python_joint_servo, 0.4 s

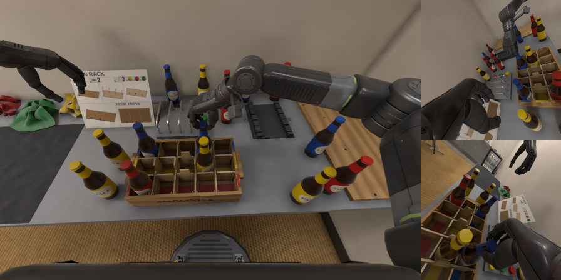R joints 89 30 -89 101 93 -51 -11, 442 24 1015, 5 3 -100, 18 98 4, 23, tips 15 29 125, 22 66 126, 4 67 125, -13 61 122, -28 63 109. L joints 93 77 -71 91 118 -78 -39, 443 381 1144, 5 -7 -100, -57 82 -9, 40, tips 15 -19 125, 21 -74 125, 4 -74 126, -13 -75 122, -28 -76 110. Torso joints 333. Base. Head 0 52. Camera 75 3 1417, 61 0 -79, 0 -100 0
right.servo_j([1.550, 0.522, -1.546, 1.757, 1.620, -0.896, -0.193])
right.gripper.move(0.023)
right.move_thumb(0.015, 0.029, 0.125)
right.move_index(0.022, 0.066, 0.126)
right.move_middle(0.004, 0.067, 0.125)
right.move_ring(-0.013, 0.061, 0.122)
right.move_little(-0.028, 0.063, 0.109)
left.servo_j([1.621, 1.343, -1.242, 1.591, 2.052, -1.361, -0.676])
left.gripper.move(0.040)
left.move_thumb(0.015, -0.019, 0.125)
left.move_index(0.021, -0.074, 0.125)
left.move_middle(0.004, -0.074, 0.126)
left.move_ring(-0.013, -0.075, 0.122)
left.move_little(-0.028, -0.076, 0.110)
torso.move(0.333)
base.move(0.000, 0.000, 0.000)
head.move(0.001, 0.900)

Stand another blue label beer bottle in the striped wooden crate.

right.servo_j([1.549, 0.522, -1.546, 1.757, 1.619, -0.896, -0.193])
right.gripper.move(0.043)
right.move_thumb(0.015, 0.019, 0.125)
right.move_index(0.021, 0.076, 0.126)
right.move_middle(0.004, 0.076, 0.125)
right.move_ring(-0.013, 0.075, 0.122)
right.move_little(-0.028, 0.077, 0.109)
left.move_thumb(0.015, -0.020, 0.125)
head.move(-0.002, 0.900)
